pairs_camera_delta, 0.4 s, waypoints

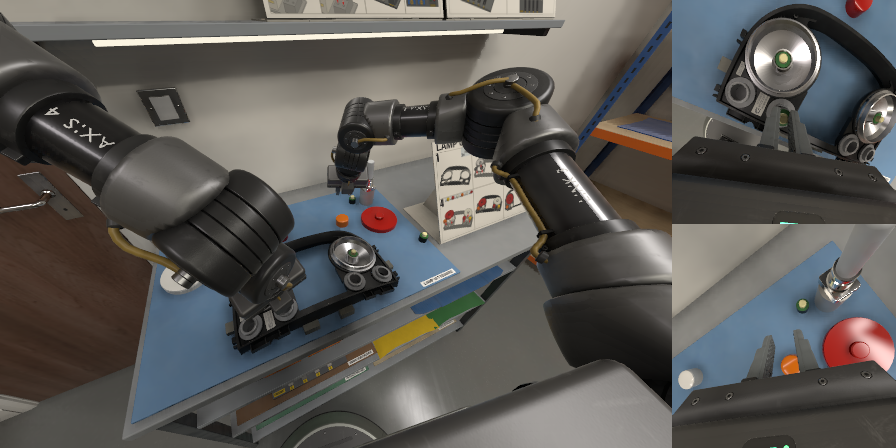R 25 -105 718, -6 27 96, 100 0 6, 28. L -115 142 441, -10 48 87, 77 -52 37, 13. Base. Head -14 43. Camera 519, 0 -73 -68

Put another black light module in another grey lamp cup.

R: position x=+32 y=-26 z=+63 rotation rx=+4.4 ry=+7.6 rz=+3.8 | L: position x=+0 y=+0 z=-1 grip=-12 | base forward=+0 left=+0 turn_left=+0.0 | head pan=-0.1 tilt=-0.1
